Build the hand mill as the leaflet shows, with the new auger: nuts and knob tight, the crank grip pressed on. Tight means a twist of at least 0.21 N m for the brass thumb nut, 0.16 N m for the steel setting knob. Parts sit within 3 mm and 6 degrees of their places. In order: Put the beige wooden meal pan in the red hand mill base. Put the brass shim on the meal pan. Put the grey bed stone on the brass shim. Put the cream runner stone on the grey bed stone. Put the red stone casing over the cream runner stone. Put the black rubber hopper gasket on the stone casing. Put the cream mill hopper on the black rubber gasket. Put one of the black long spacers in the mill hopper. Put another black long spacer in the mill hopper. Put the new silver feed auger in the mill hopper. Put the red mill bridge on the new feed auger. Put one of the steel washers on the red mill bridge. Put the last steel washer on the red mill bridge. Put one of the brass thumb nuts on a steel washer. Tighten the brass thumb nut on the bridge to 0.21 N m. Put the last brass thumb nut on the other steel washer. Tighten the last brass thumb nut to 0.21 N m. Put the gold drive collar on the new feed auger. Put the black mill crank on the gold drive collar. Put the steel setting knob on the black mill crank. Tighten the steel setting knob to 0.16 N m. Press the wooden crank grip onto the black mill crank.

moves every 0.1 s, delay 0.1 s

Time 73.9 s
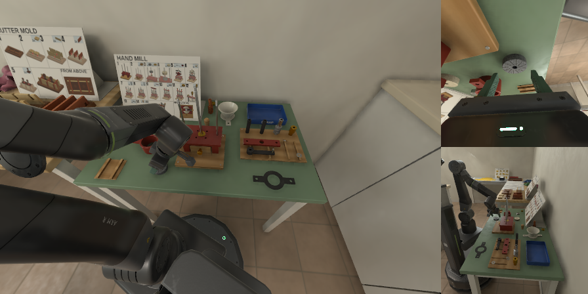C550 R439624331447584514475501403070e451505264 E439550

R500511499500500500500
R500506499
hold
hold
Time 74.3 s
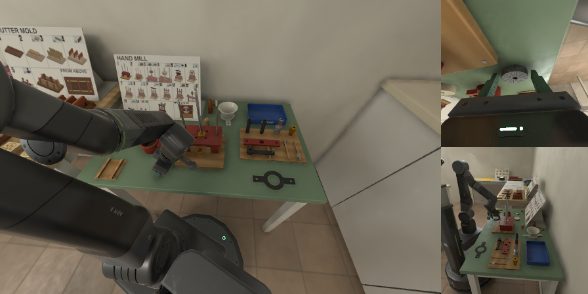C550 R439628330447584514476500403070e451505268 E439550

R500500499500500500460
R500500499500500500460
R499500500500500500460
R499499500
R499499500500500500460
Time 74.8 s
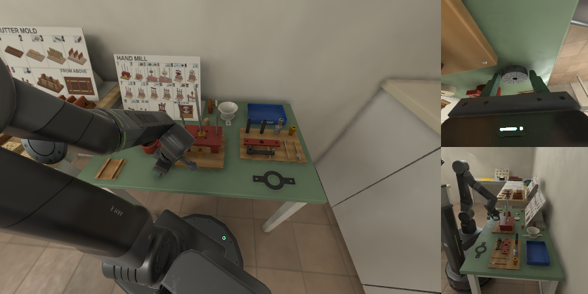C550 R439628330447584514476500403057e451505268 E439550

R500500500500500500490
R500500500500500500490
R500499499500500500490
hold
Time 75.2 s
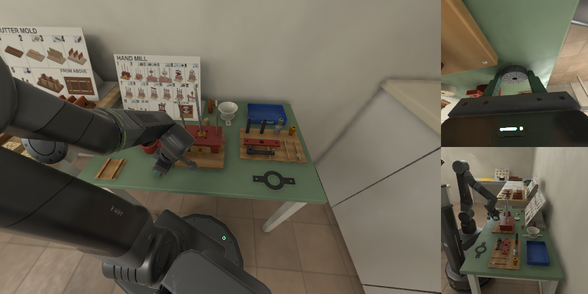C550 R439628330447584513476500403057e451505268 E439550

hold
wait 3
R500492500
R502482500
R506469503500502500500
